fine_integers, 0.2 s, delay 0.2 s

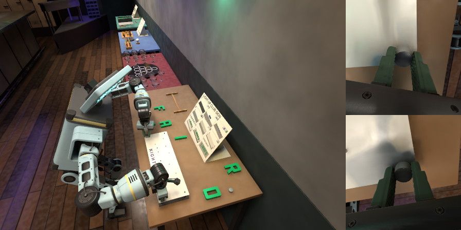R 399 -550 63, -1 0 -100, 1 -100 0, 24. L 402 -69 62, 0 1 -100, -95 31 1, 23. Base. Camera 337 -1064 1018, 20 76 -62, 96 -27 -2
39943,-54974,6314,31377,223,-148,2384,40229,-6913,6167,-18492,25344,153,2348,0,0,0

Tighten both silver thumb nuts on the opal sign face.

39945,-54977,6314,29711,-10071,-161,1348,40131,-6907,6167,-9183,30046,212,1356,-3,0,-1
